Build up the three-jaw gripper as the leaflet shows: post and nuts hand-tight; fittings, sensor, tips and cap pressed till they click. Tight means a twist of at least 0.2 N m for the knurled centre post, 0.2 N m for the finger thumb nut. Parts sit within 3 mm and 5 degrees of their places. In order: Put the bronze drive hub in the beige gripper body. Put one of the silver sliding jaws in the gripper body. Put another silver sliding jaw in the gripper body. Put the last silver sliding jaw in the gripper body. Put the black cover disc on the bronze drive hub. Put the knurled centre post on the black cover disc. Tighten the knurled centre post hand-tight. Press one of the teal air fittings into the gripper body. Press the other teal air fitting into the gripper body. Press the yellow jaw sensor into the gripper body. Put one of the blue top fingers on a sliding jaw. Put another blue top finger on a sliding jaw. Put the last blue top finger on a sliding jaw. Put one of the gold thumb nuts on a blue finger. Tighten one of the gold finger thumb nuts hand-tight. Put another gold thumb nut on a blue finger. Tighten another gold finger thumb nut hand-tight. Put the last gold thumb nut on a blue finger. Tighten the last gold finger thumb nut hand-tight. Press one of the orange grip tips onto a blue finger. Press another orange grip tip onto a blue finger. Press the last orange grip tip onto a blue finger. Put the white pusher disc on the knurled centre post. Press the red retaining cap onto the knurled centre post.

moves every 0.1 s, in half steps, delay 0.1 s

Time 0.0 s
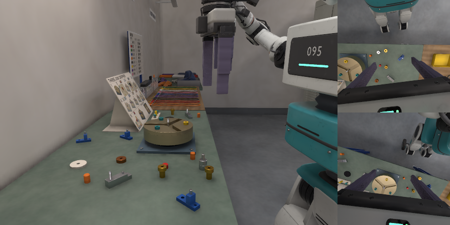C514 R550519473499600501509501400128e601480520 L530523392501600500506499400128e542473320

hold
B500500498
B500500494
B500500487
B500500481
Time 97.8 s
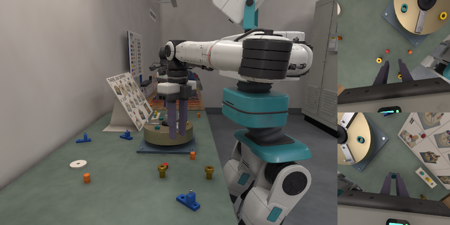C514 R499569535502600500445501583016e525513600 L505568421499600502563499578034e551505355

R490480401498472501500 L514526399500420500500
R486480402498472501500e436480424 L513526400499420498500
R481482409498474501500e444472421 L512526403497420500500
R479486419500476500500e454476427 L514526407497420500500
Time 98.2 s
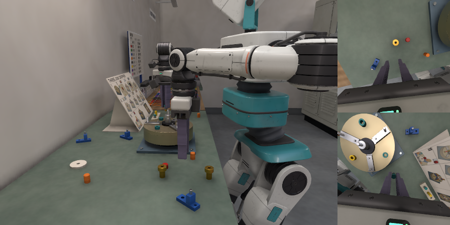C514 R496564514502600500429501570016e510510582 L507574398499600501507499600034e569506347

R481494435499478498500e469476445 L513524413500420500500e559508487
R484498453497480500500e481480461 L511522423500422500500e549500490
R490504472498486501500e490492479 L509518443497432500500
R495516491498494501500e498506491 L506516464497446500500
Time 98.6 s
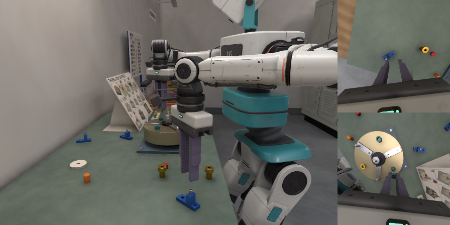C514 R492563502503600501419502559016e505506573 L510579380499600501455499589034e578507345

R497516497498498501500e500504500 L503514482500466500500
R500512500e503506503 L502516493
R500508500 L502514499
R500506500 L500508500
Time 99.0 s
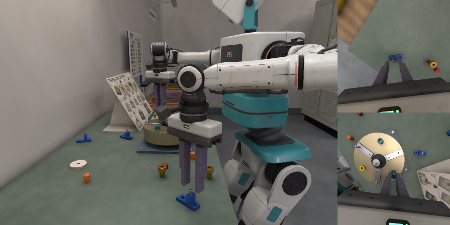C514 R491566501502600500417501556016e505507572 L511582374499600500432499574034e581508345

L500506500
hold
hold
hold
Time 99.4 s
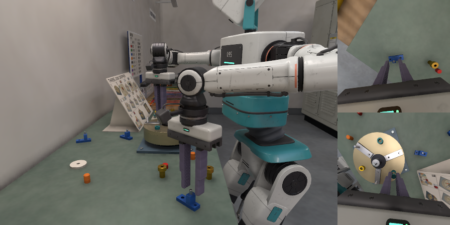C514 R491567501502600500418501557016e505508572 L511584374499600500433499574034e581508345

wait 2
R500502500
R500504500
R502506499
R500508500
R500510500
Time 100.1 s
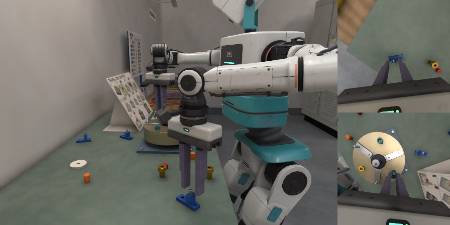C514 R491568500502600500418501557016e505508572 L511584374499600500433499574034e581508345

R500510500
R500510500
R500510500
R500512500
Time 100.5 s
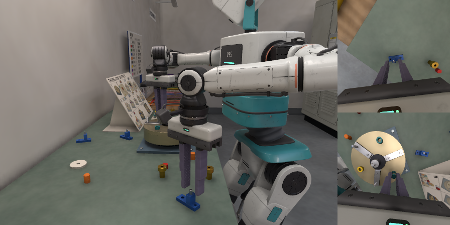C514 R491570500502600500418501557016e505509572 L511584374499600500433499574034e581508345

R500512500
R500512500
R500514500
R500500500
hold
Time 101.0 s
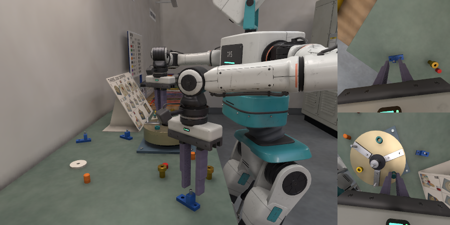C514 R491571500502600500418501557016e505510572 L511584374499600500433499574034e581508345

hold
hold
hold
hold
R500500500500500500523
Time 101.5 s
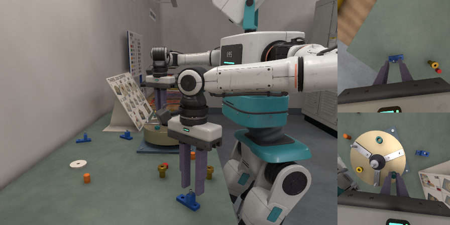C514 R491571500502600500418501557016e505510572 L511584374499600500433499574034e581508345

hold
hold
hold
hold
R500492500
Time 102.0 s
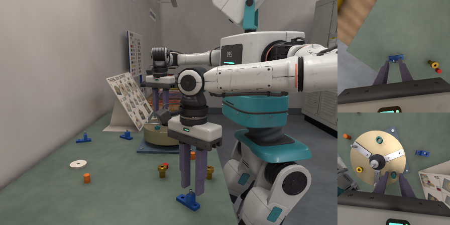C514 R491571500502600500418501557039e505510572 L511584374499600500433499574034e581508345

R500480500
R503472503500504500500
R506474510500510500500
R513486534500518500500
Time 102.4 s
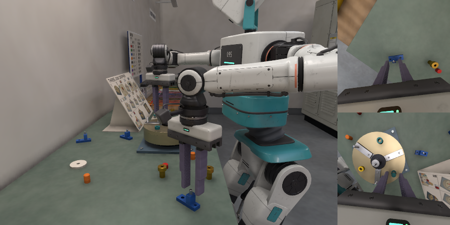C514 R492567501502600500418501558039e505508572 L511584374499600500433499574034e581508345

R522500560500528500500
R525514589500536500500
R522522610500540500500
R513526620502542499500
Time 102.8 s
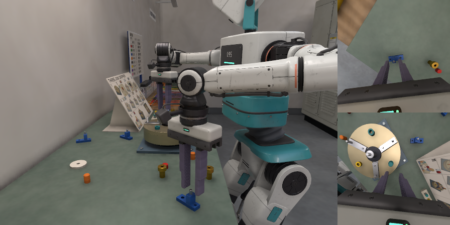C514 R496567513501600499431501573039e511508584 L511584374499600500433499574034e581508345

R503528621500542497500
R490530618502542499500
R479530617502542499500
R466532615500542500500
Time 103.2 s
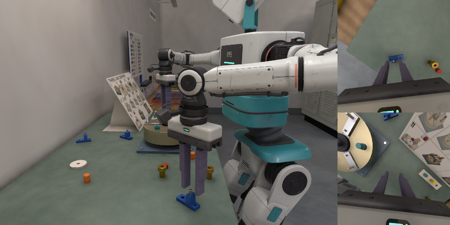C514 R497573539501600499458502591039e531510604 L511584374499600500433499574034e581508345

R455532611501542502500
R449532598503540500500
R448530581503536500500
R455526561501530502500
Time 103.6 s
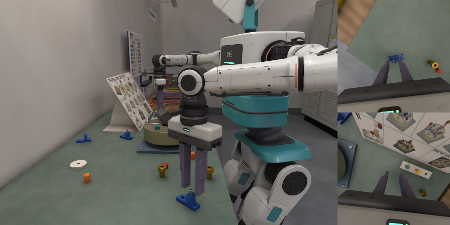C514 R487580564502600498491502600039e544511612 L511584374499600500433499574034e581508345

R467518541501524502500
R481514521501514502500e497494500
R492514506501506502500
R498512501
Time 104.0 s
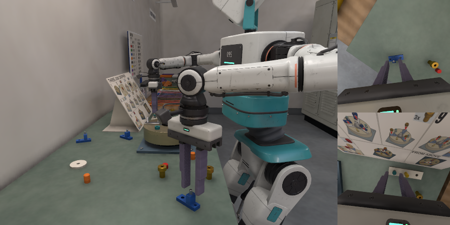C514 R482584572501600498506501600039e543511612 L511584374499600500433499574034e581508345

R500510500500502500500
hold
hold
hold
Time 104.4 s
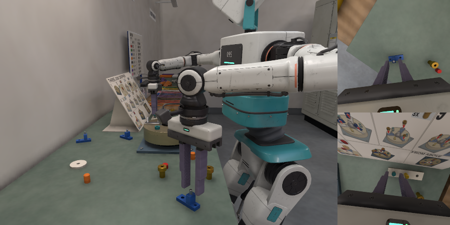C514 R481586572501600499508501600039e543511612 L511584374499600500433499574034e581508345

R500502500
R500506500
R497508500
R497510500
R500510500
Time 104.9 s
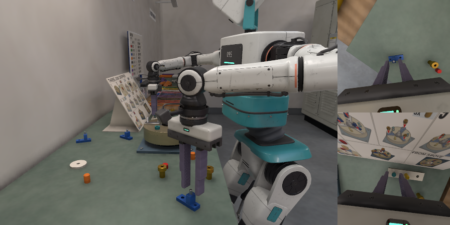C514 R481588572501600499508501600039e543511611 L511584374499600500433499574034e581508345

R500510500
R500510500
R500510500
R500510500
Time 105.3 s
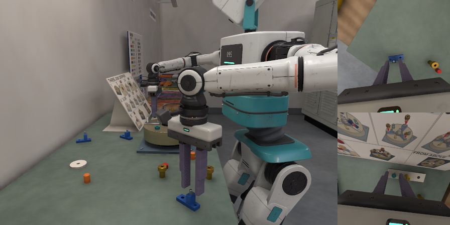C514 R481590572501600499508501600039e543512611 L511584374499600500433499574034e581508345

R500510500
R500508500
hold
R500502500
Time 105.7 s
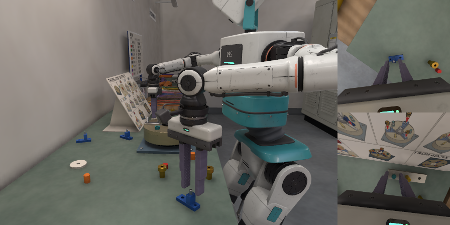C514 R481592572501600499508501600039e543512611 L511584374499600500433499574034e581508345

hold
hold
R500500500500500500462
hold
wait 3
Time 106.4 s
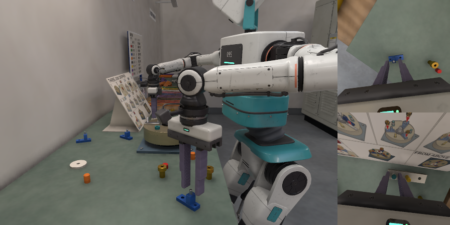C514 R481592572501600499508501600020e543512611 L511584374499600500433499574034e581508345

hold
hold
R500492500
R500480500
R500470497500496500500
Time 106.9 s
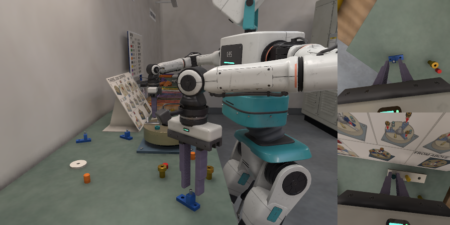C514 R481591572501600499508501600016e543512611 L511584374499600500433499574034e581508345

R501464489500494500500
R502454465500488500500
R504446436500482500500
R507438413500480500500
